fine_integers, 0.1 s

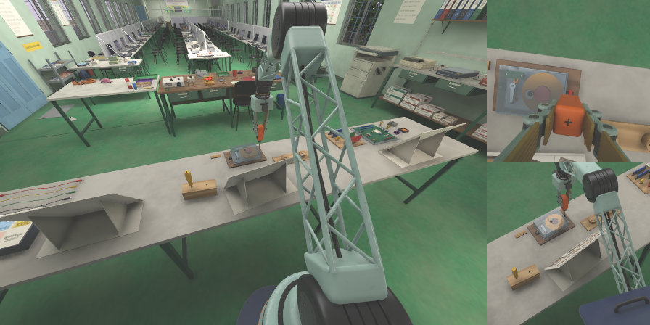R 958 -207 203, -1 -1 -100, -1 -100 1, 41. Camera 59 186 810, 70 -22 -68, -29 -96 0
95813,-20741,20339,31339,-140,-149,4118

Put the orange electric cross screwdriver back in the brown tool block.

95719,-20721,20239,31380,399,49,3162
